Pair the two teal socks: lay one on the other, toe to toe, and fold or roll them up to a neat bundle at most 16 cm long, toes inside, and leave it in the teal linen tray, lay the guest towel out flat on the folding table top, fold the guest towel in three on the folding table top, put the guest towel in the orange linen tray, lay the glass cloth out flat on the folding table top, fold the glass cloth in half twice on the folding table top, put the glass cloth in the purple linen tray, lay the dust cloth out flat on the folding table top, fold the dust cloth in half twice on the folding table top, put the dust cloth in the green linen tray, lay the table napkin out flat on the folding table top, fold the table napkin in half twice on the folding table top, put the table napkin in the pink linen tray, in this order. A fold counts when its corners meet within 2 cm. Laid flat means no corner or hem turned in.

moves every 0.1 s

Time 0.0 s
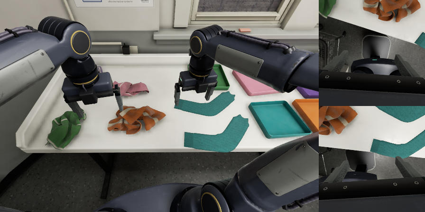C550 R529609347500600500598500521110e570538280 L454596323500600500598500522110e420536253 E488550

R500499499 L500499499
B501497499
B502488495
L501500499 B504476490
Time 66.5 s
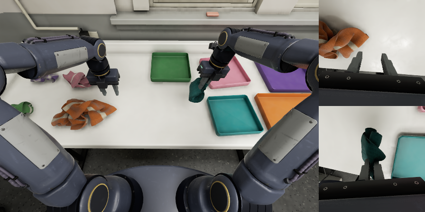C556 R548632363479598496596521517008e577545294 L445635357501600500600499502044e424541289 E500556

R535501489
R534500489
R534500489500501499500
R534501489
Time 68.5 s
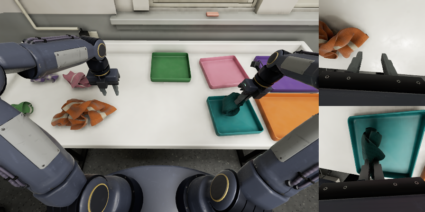C556 R588644351476597497596524511008e588546287 L445635357501600500600499502044e424541289 E500556

hold
hold
hold
hold
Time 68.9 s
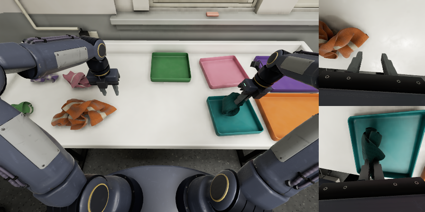C556 R588644351476597497597524511008e588546287 L445635357501600500600499502044e424541289 E500556

hold
hold
hold
hold
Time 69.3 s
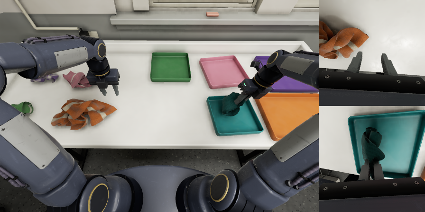C556 R588644351476597497597524511008e588546287 L445635357501600500600499502044e424541289 E500556

hold
hold
hold
hold
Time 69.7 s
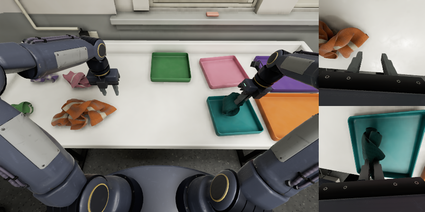C556 R588644351476597497597524511008e588546287 L445635357501600500600499502044e424541289 E500556

hold
hold
hold
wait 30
R500503499500500501500
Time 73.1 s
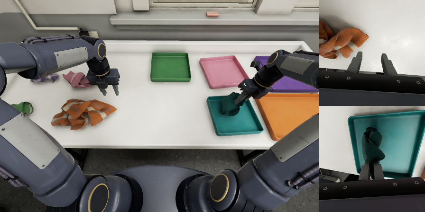C556 R588644351476597497597524511008e588546287 L445635357501600500600499502044e424541289 E500556

R500508499500500502500
R501513498500500503500
R503516497500499503500
R505517497500500503500
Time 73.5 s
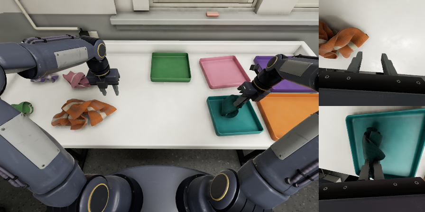C556 R589649351473596497596527511008e590549289 L445635357501600500600499502044e424541289 E500556

R507515498500500503500
R510513499500500504500
R513512499500500504500
R514513499500500504500
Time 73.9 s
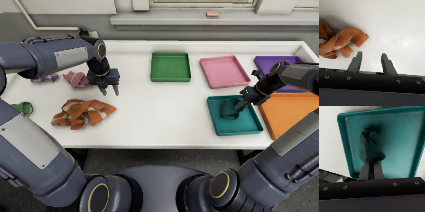C556 R593655351468595496594533511008e594553292 L445635357501600500600499502044e424541289 E500556

R514513499500500504500
R512514499500500504500
R511515499500500503500
R509516499499500503500
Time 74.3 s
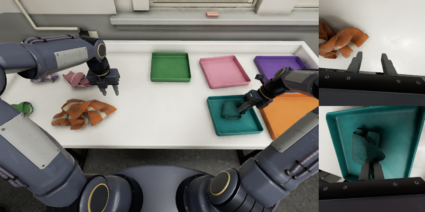C556 R598661351463593496592538511008e599558295 L445635357501600500600499502044e424541289 E500556

R508516499499500503500
R506513499
R503509499500500501500
R501504499
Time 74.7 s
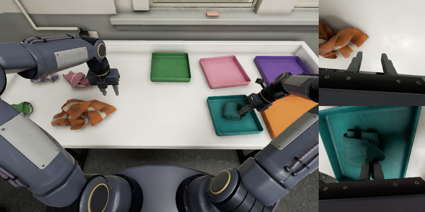C556 R601667351460591495591541511008e602563298 L445635357501600500600499502044e424541289 E500556

hold
hold
R504498499500500500520
R508496500500500500523
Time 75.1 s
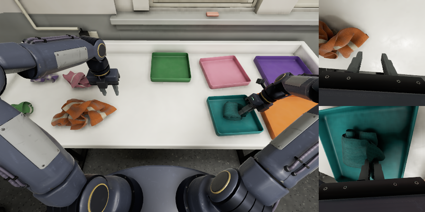C556 R602667351459591495591541511008e602563298 L445635357501600500600499502044e424541289 E500556

R511492500
R511488500500500500524
R511484500
R509481500
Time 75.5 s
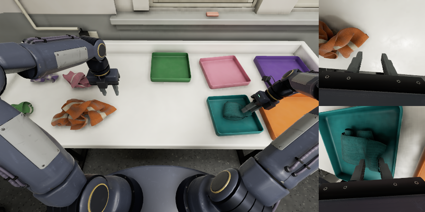C556 R607662351459591495591541511032e602563297 L445635357501600500600499502044e424541289 E500556

R507480500
R503481500501501499503
R500482500501501496500
R497483500501500494500
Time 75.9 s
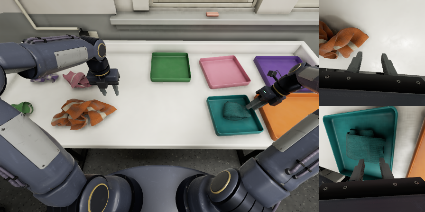C556 R609655351461592496592539510035e601560294 L445635357501600500600499502044e424541289 E500556

R495483501500500493500
R493483501500501493504
R491483501501501493500
R489484501501500493500
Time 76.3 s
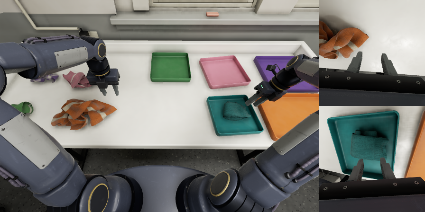C556 R606648352472596497595528510039e596553291 L445635357501600500600499502044e424541289 E500556

R487484501501500494500
R485484501501500493504
R482484501500501493500
R481484501500501494500
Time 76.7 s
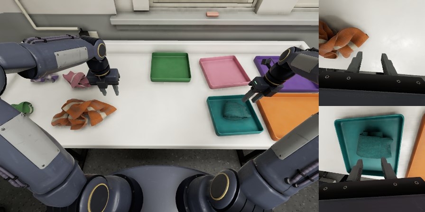C556 R599641353481598498598519509043e590548288 L445635357501600500600499502044e424541289 E500556

R483487501501500495500
R487492500501500496500
R493496499
R497498499500500500504
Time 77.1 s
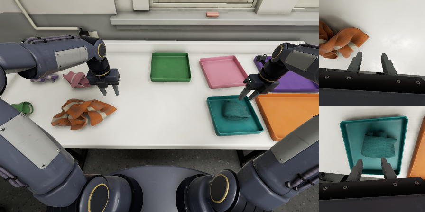C556 R595639353486599499599514509043e587545286 L445635357501600500600499502044e424541289 E500556

hold
R500499499500500500500
hold
R500499499500500500497
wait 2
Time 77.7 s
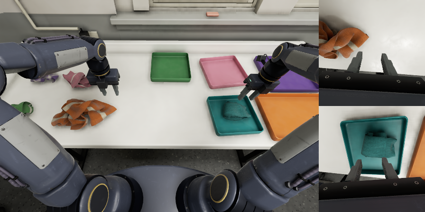C556 R595638353486599499599514509047e587545286 L445635357501600500600499502044e424541289 E500556

B500504500
B500516501
B500532501
B500546502
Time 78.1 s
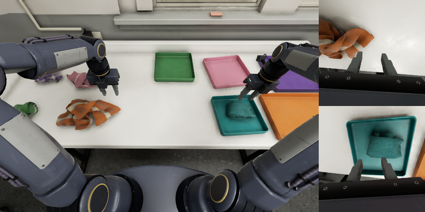C556 R594639353485599499598515509044e585545286 L444635357500600500600500501044e422541289 E500556

B499552502
B499551502
B500546502
R501500499 B500532502
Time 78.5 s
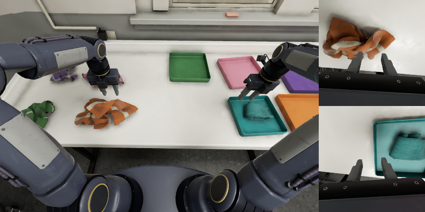C556 R595638354486599499599514509044e590545286 L445635357501600500600499502044e427541289 E500556

B500516501
hold
hold
hold
